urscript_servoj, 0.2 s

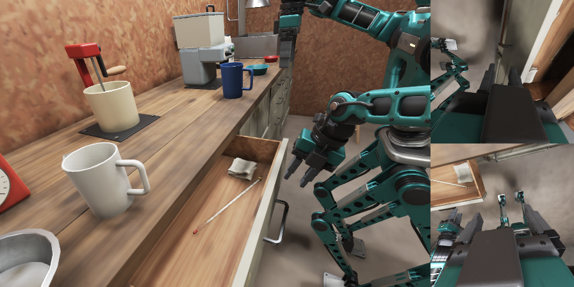R joints 113 0 -85 76 -69 100 -101, 403 72 338, 0 0 -100, 0 -100 0, 94. L joints 47 101 -69 140 62 -57 140, 316 353 106, 35 0 -94, 94 0 35, 32. Torso joints 142. Camera 311 781 462, 40 -75 -52, -90 -43 -8
servoj([1.9682, 0.0068, -1.4809, 1.3337, -1.2011, 1.7443, -1.7635]) # right
rq_move(0) # right
servoj([0.8273, 1.7582, -1.1983, 2.4472, 1.0841, -0.9911, 2.4468]) # left
rq_move(169) # left
set_torso([0.142])

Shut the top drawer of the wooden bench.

servoj([0.7943, 1.7161, -1.2355, 2.4132, 0.9941, -0.9581, 2.4828]) # left
